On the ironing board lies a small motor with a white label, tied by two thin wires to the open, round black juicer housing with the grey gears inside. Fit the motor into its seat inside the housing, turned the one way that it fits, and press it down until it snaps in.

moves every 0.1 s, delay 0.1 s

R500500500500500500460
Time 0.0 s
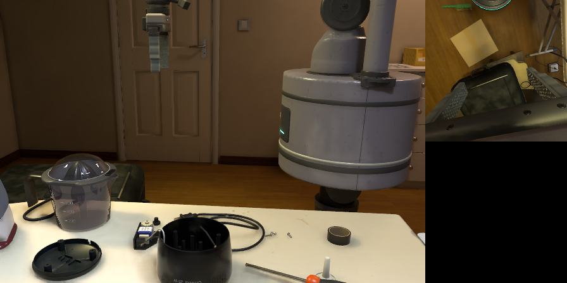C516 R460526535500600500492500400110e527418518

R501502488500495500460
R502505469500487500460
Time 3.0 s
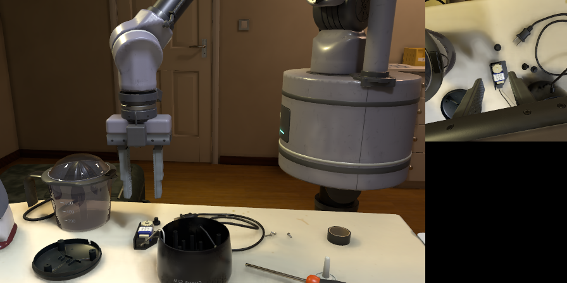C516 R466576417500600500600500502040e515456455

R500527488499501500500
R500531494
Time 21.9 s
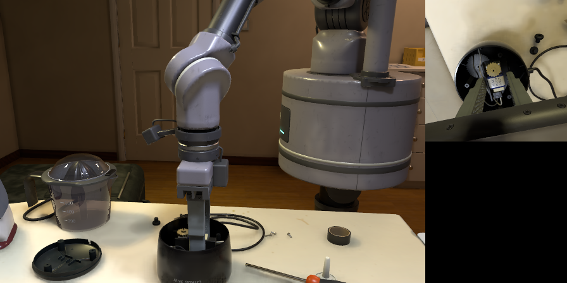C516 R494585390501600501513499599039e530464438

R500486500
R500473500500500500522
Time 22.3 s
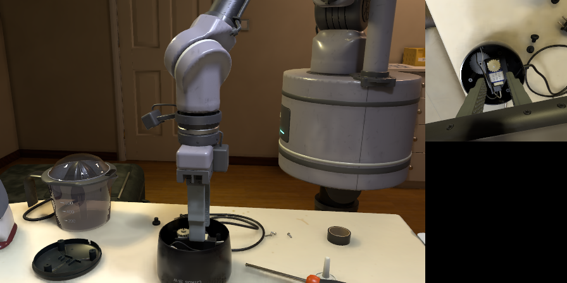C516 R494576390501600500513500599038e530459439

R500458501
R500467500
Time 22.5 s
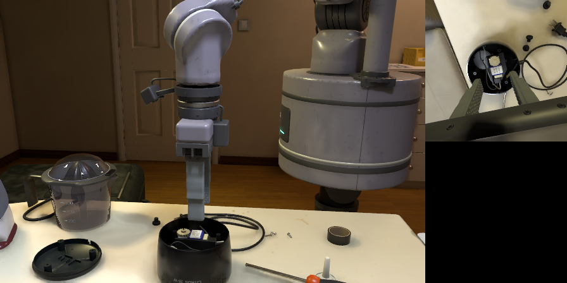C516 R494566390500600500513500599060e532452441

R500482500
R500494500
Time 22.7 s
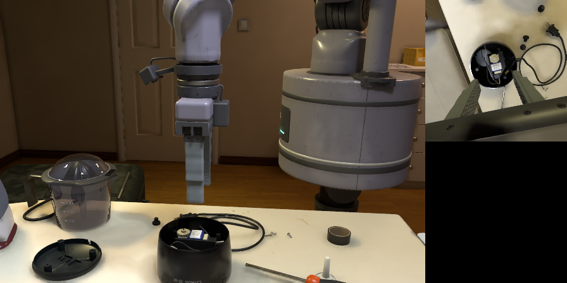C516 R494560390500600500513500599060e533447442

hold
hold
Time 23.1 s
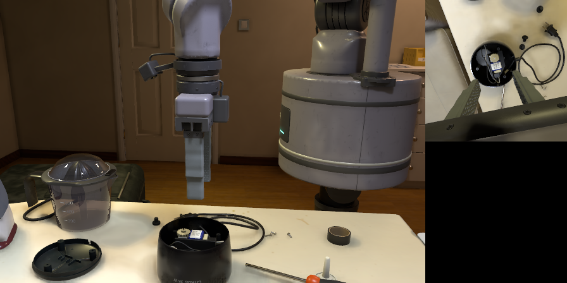C516 R494559390501600501513499599060e533447443

hold
hold
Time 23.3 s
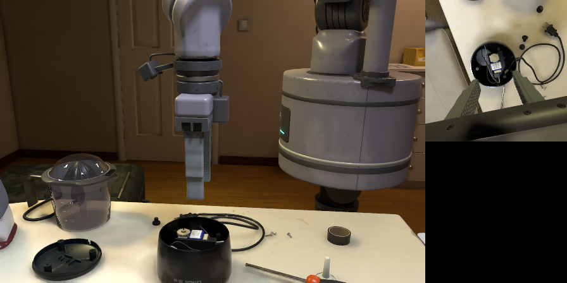C516 R494559390501600501513499599060e533447443

hold
hold
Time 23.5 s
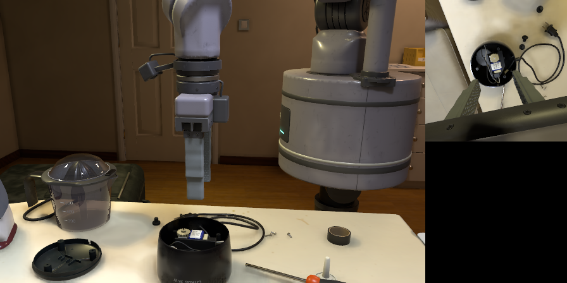C516 R494559390501600501513499599060e533447443

done
